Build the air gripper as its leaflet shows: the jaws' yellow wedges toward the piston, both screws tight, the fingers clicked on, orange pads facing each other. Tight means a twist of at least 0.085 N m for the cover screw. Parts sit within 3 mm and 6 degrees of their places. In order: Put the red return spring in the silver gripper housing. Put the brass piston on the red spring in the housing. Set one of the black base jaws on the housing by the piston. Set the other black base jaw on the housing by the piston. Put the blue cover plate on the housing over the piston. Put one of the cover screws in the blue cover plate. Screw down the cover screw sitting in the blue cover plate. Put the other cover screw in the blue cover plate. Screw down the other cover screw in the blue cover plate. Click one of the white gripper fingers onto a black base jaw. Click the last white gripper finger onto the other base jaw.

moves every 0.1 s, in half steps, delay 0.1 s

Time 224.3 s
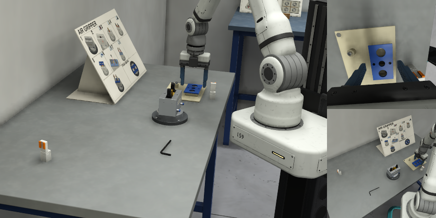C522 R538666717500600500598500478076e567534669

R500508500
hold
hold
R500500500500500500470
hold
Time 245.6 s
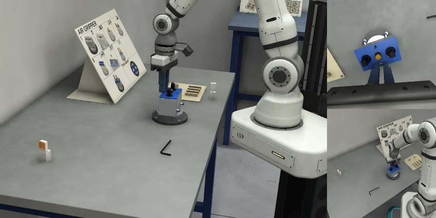C522 R508649655500600500437500422009e567521632

R505498504500604500506
R501498503500522500500
R498498499500434500500
R497500497500394500500
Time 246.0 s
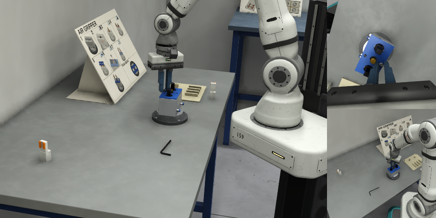C522 R509648656500600500412500453015e567521632

R496500494500386500500
R498500495501384498500
R499500496501384498500
R499500496500386500500
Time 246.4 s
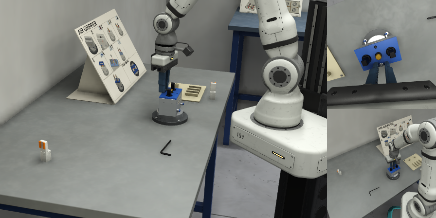C522 R508648655500600500478500403015e566521632

R499500496500386500500
R500500494500384500500
R502500494500392500500
R501500496500434500500
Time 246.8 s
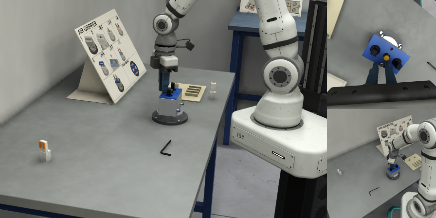C522 R508649653500600500559500419015e567521631

R500500500500476500500
hold
hold
R501498503500550500493
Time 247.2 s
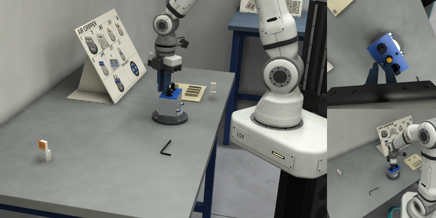C522 R508649653500600500574500433015e567521631

R501498504500598500500
R498500506500614500500
R498502506500614500500
R497500508500614500500
